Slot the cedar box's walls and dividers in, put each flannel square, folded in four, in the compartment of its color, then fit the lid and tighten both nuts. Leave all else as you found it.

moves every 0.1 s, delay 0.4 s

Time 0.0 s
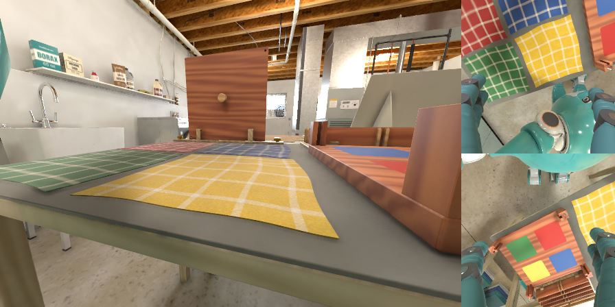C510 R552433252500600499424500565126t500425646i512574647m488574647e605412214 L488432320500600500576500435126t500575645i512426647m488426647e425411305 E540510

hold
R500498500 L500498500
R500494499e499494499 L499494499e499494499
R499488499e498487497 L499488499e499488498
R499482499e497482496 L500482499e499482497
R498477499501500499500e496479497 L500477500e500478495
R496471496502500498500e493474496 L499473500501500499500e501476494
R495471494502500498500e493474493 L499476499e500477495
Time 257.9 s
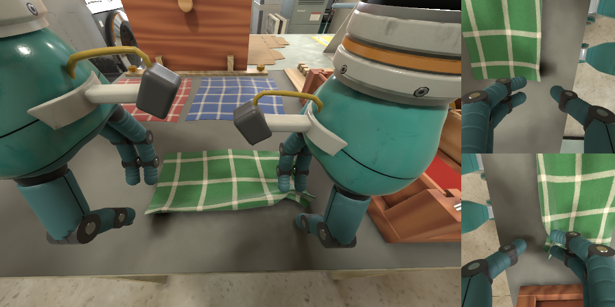C549 R519544272499600500496500600030t500476646i512523647m488523647e588462289 L468540272500600500504500400030t500524646i512477647m488477647e398456281 E500548

R495487509500510500500 L485492507
R496488508500510500500 L487492506
R497488507500509500500 L488492505
R497491505500506500500 L490494505
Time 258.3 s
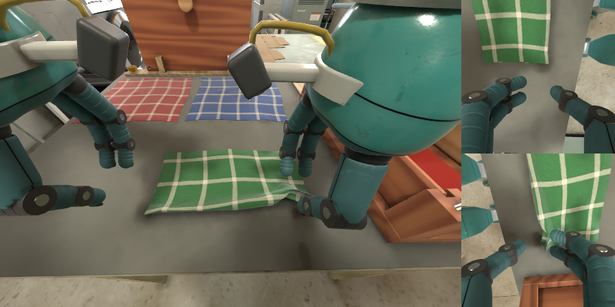C548 R519535273499600499509501600030t500476646i512523647m488523647e589455287 L462534275500600499502499400030t500524646i512477647m488477647e392448276 E500548

R497494503500504500500 L492496504
R499497501500503500500
R500499501
hold
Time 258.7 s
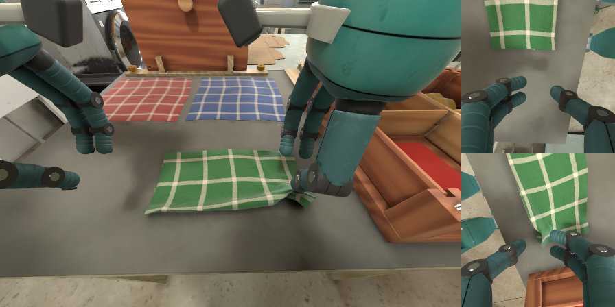C548 R518530276499600500521501598030t500476646i512523647m488523647e589452287 L457530277500600500502500400030t500524646i512477647m488477647e387445271 E500548

L500500500
Rt500496500i500504500m500504500
R498502501500504500500t500488500i500512500m500512500
R495503502500508500500t500486500i500514500m500514500
R493504503500513500500
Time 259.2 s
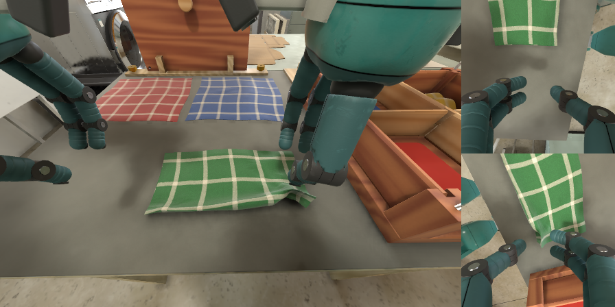C548 R517530276499600500524501597030t500476646i512523647m488523647e589452287 L456530277500600499502499400030t500524646i512477647m488477647e386445270 E500548

R492504505500516500500
R491504505500517500500
R490505504500518500500
R490505504500518500500i500501500m500501500
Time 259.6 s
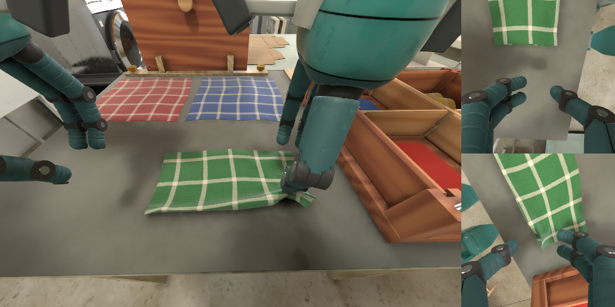C548 R515531277499600500535501594056t500463646i512535647m488535647e587453287 L456530277500600499502499400030t500524646i512477647m488477647e386445270 E500548

R491505505500517500500
R490505505500517500500
R490505505500518500500
R490504505500518500500e490502502
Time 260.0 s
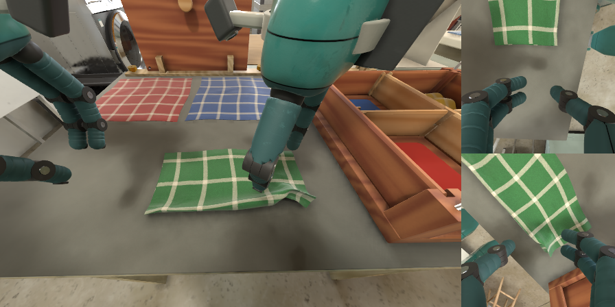C548 R511533279499600500559501581059t500461646i512537647m488537647e583456289 L456530277500600499502499400030t500524646i512477647m488477647e386445270 E500548

R491504505500517500500
R491505505501517500500
R491506504500517500500
R491505504500517500500
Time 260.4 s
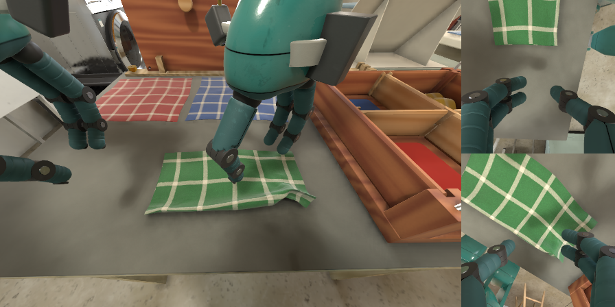C548 R507535281499600500578501562059t500461646i512538647m488538647e579458290 L456530277500600499502499400030t500524646i512477647m488477647e386445270 E500548

R491505504500517500500
R492508504501517500500
R494511504501517500500
R496515503500515500500
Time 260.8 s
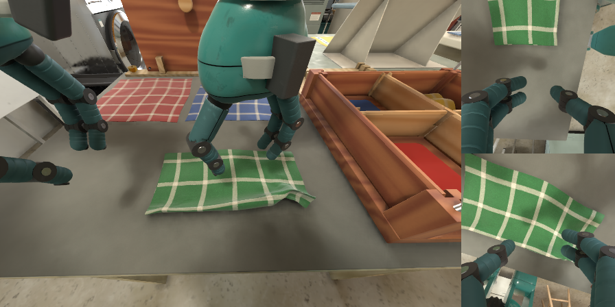C549 R501540285500600500591500541059t500461646i512538647m488538647e573463293 L455532278500600499504499400030t500524646i512477647m488477647e385447270 E500548

R497518502500512500500
R498517501500509500500
R499515500500507500500
R500512500500505500500
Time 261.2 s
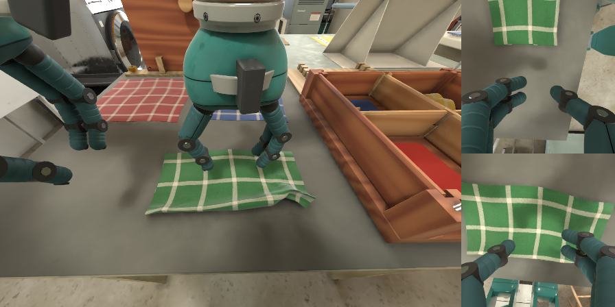C549 R498544286500600500599500517059t500461646i512538647m488538647e570467293 L455532278500600499504499400030t500524646i512477647m488477647e385447270 E500548

R500509500500503500500
hold
R500501500
hold
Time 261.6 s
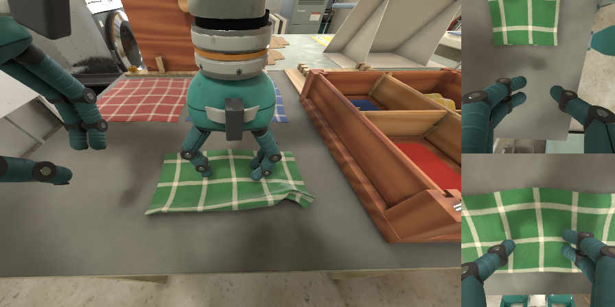C549 R498551286500600500600500505059t500461646i512538647m488538647e569472293 L455532278500600499504499400030t500524646i512477647m488477647e385447270 E500548

hold
R500501500
R500503500
R500504500
R500504500
R500504500
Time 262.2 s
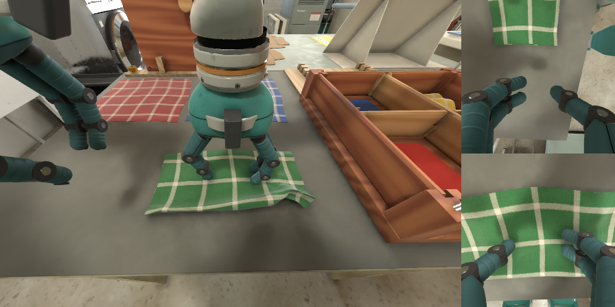C549 R498552286500600500600500504059t500461646i512538647m488538647e569473293 L455532278500600499504499400030t500524646i512477647m488477647e385447270 E500548

hold
R501503500500501500500
hold
hold
R500502500t500499499
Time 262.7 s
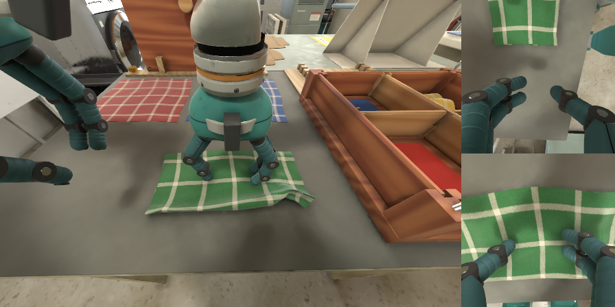C549 R498553287500600500600500504060t500461646i512538646m488538646e569473293 L455532278500600499504499400030t500524646i512477647m488477647e385447270 E500548

hold
hold
Rt500499500
Rt500500501
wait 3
Ri500500501
R500502500500500499500m500499500
hold
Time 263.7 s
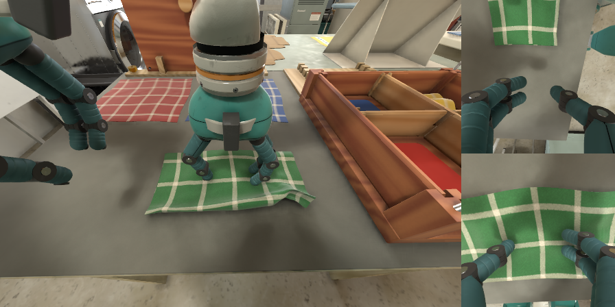C549 R498553287500600500600500503060t500461646i512538646m488538647e569473293 L455532278500600499504499400030t500524646i512477647m488477647e385447270 E500548

R501503500500500499500
R501503500
hold
R501502500
hold
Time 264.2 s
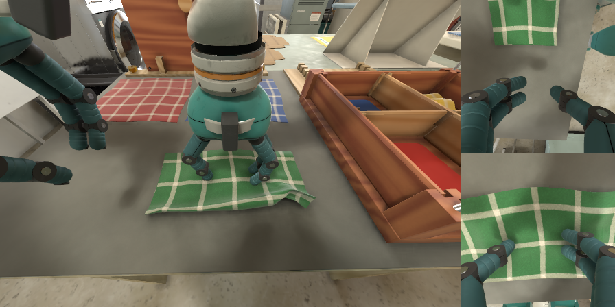C549 R498553287501600501600499504060t500461646i512538647m488538647e568473293 L455532278500600499504499400030t500524646i512477647m488477647e385447270 E500548

Ri500501500
Ri500501499
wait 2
Rt500508500i500492500m500492500
Rt500512500i500488500m500488500
R500503500t500512500i500488500m500488500
R501503500t500513500i500489500m500489500
Rt500499499i500495500m500495500
Ri500495500m500495500
Rt500510497i500495498m500494498
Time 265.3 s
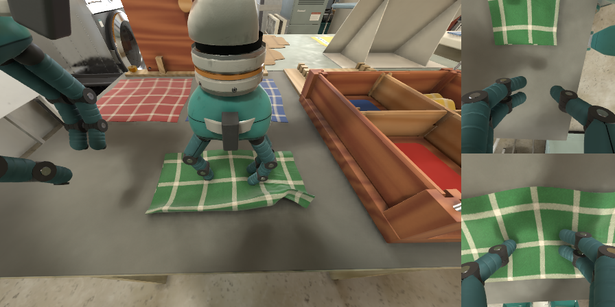C549 R497553287501600501600499504047t500466646i512530646m488530647e568473293 L455532278500600500504500400030t500524646i512477647m488477647e385447270 E500548

Rt500521494i500489496m500488496
Rt500529491i500484494m500483494
Ri500486496m500485495
Rt500509498m500491498
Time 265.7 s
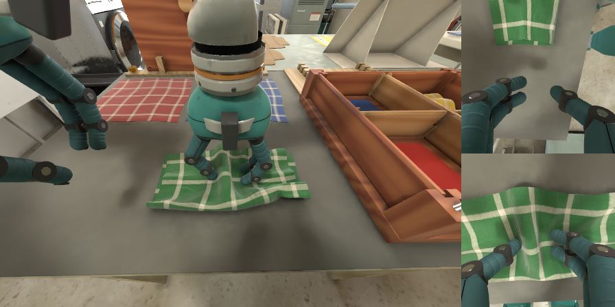C549 R498553287501600501600499503037t500468645i512522646m488522647e568473293 L455532278500600499504499400030t500524646i512477647m488477647e385447270 E500548

Rt500499503i500498502m500498501
Rt500496504i500502503m500500502
Rt500495504m500501502
Ri500503502
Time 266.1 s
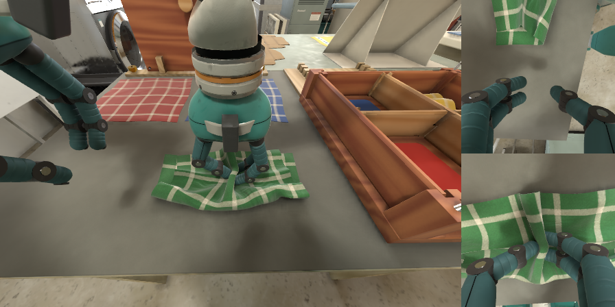C549 R498554287502600500600498503000t500494638i512508641m488508642e568473293 L455532278500600500504500400030t500524646i512477647m488477647e385447270 E500548

Rt500497502m500502502
hold
Rt500497501i500502501
Rt500497501
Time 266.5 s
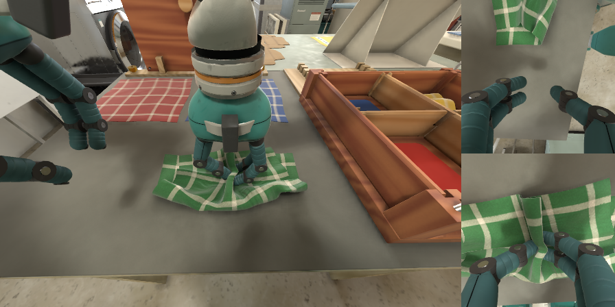C549 R498554287502600500600498504002t500490643i512509645m488508645e568473293 L455532278500600500504500400030t500524646i512477647m488477647e385447270 E500548

Rt500497502i500502501m500502501
hold
Rt500497501i500503501m500503501
R500501500t500487503i500513503m500513503
R500500500t500471503i500527503m500530503
Rt500465502i500532502m500535501
Rt500467499i500530499m500529499
R501502499t500474497i500527496m500526496
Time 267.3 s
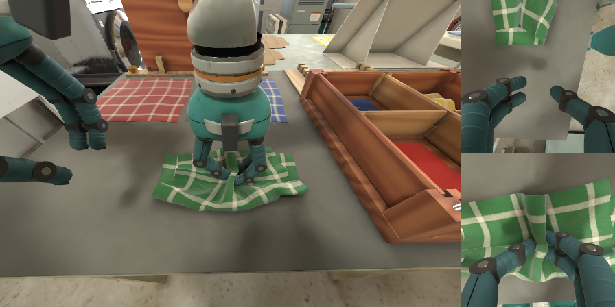C549 R498553287502600500600498504009t500486644i512513646m488512646e568473293 L455532278500600499504499400030t500524646i512477647m488477647e385447270 E500548

Rt500481497i500521496m500514498
Rt500488498i500510498m500504500
Rt500500501i500498501m500498501
Rt500507502i500493502m500497501
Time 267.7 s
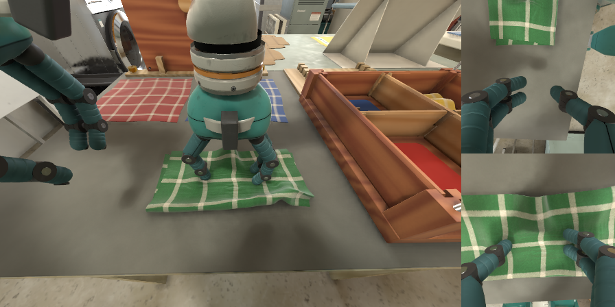C549 R498553287502600500600498503081t500450645i512548647m488548647e568473293 L455532278500600499504499400030t500524646i512477647m488477647e385447270 E500548

Rt500508501
Rt500509501i500496501m500497500
R500501500t500515500i500492500m500491500
Rt500521499i500486500m500486500
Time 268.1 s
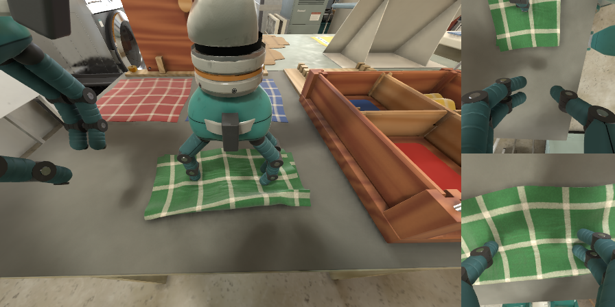C549 R498553286502600500600498503093t500443645i512554646m488552647e568473293 L455532278500600500504500400030t500524646i512477647m488477647e385447270 E500548

Rt500520499i500486500m500486500
Rt500511499i500492499m500492499
Rt500509499i500491499m500490499
Ri500493499
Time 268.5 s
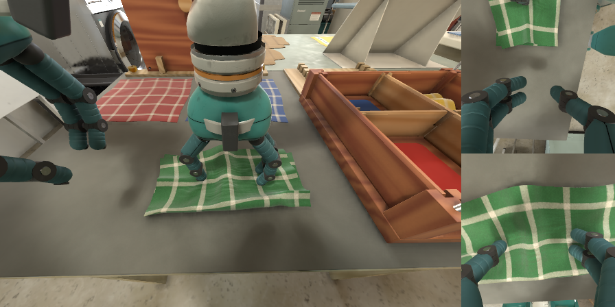C549 R498553286501600500600499504070t500457645i512545647m488543647e568473293 L455532278500600500504500400030t500524646i512477647m488477647e385447270 E500548

Rt500503500i500495500m500495500
Ri500497500m500497500
Rt500500501
hold
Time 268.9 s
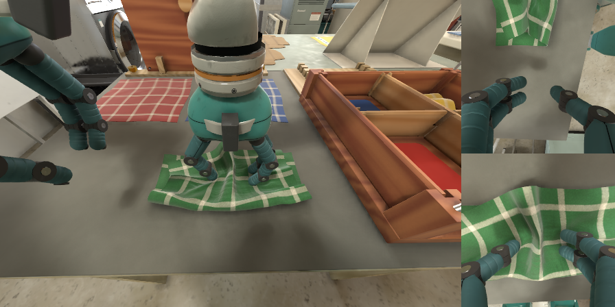C549 R498553286502600500600498503045t500470644i512533646m488532646e568473293 L455532278500600499504499400030t500524646i512477647m488477647e385447270 E500548

hold
Ri500499501
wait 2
R500497500m500500501
R501493499500499500500t500494501i500504500m500505501
R501490498500498501500t500484501i500514500m500515501
R501488496500498502500t500477500i500521500m500522500
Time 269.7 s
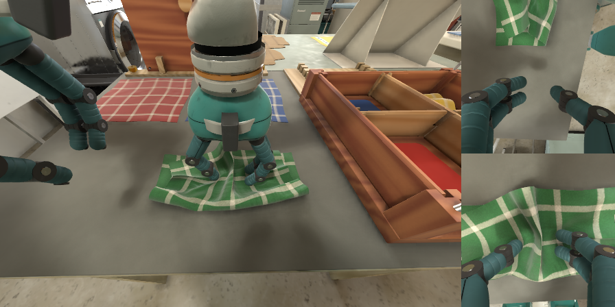C549 R498553286502600500600498504041t500471645i512530647m488529646e568473293 L455532278500600499504499400030t500524646i512477647m488477647e385447270 E500548

R501490492500498501500t500481500i500518500m500519500
R500493489500497500500m500511499
R500497486500496499500
R500499485500496499500
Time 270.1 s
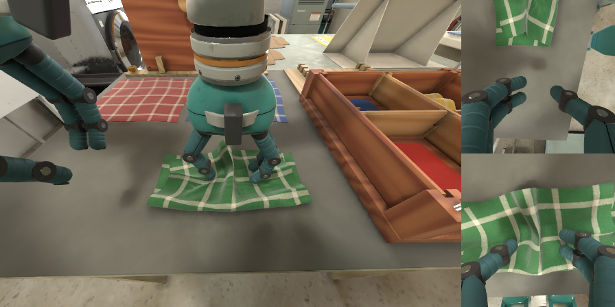C549 R498549285500600501600500506068t500457646i512542647m488542647e570471293 L455532278500600499504499400030t500524646i512477647m488477647e385447270 E500548

R500502486500496500500
R500505489500496500500
R500509493
R500510497
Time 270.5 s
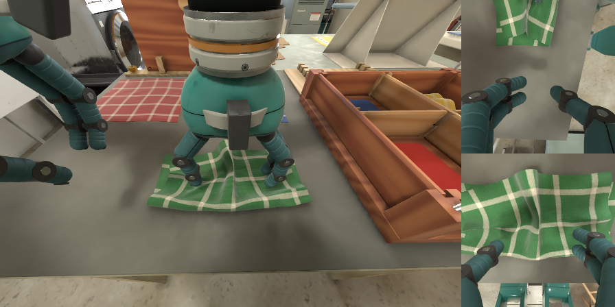C549 R498547280501600501599499511089t500446646i512552647m488553647e569470293 L455532278500600499504499400030t500524646i512477647m488477647e385447270 E500548

R500509499
R500506499
R500503499
hold
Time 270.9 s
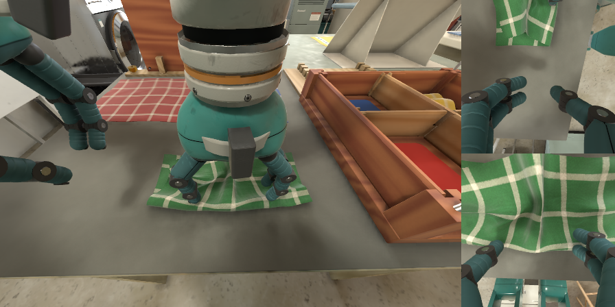C549 R498550276501600501599499515090t500446646i512552647m488553646e568472293 L455532278500600499504499400030t500524646i512477647m488477647e385447270 E500548

hold
hold
R500501500
R500502500
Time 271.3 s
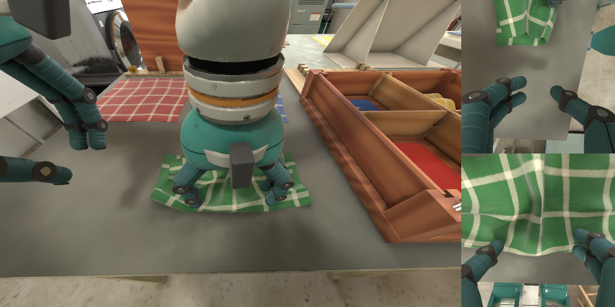C549 R499552276501600501599499514090t500446646i512552647m488553646e568473293 L455532278500600499504499400030t500524646i512477647m488477647e385447270 E500548

R500502500
R500502500
R500502500
R500502500t500500499
R500502500
hold
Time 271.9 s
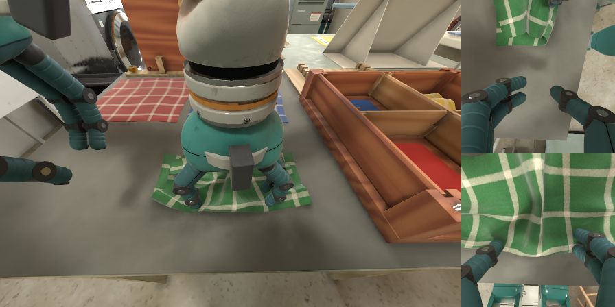C549 R499553276501600501599499514090t500446646i512552647m488553646e568474293 L455532278500600499504499400030t500524646i512477647m488477647e385447270 E500548

Ri500501500
hold
hold
Rt500500501
hold
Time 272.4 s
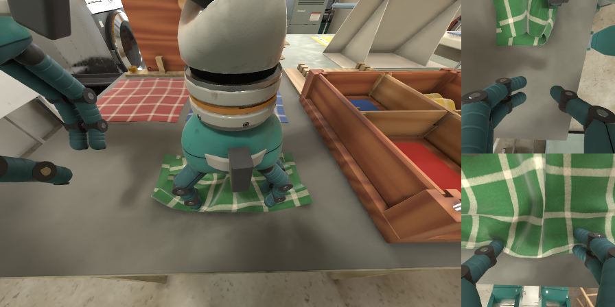C549 R498553276501600501599499514090t500446646i512553647m488553646e568474293 L455532278500600499504499400030t500524646i512477647m488477647e385447270 E500548

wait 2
Rt500505500i500496500m500494500
Rt500512500i500489500m500487500
R501501500i500488500m500487500
Rt500509500i500488500m500488500
R500501500t500505500i500488500m500488500
Rt500505500i500488500m500488500
Rt500506500i500488500m500488500
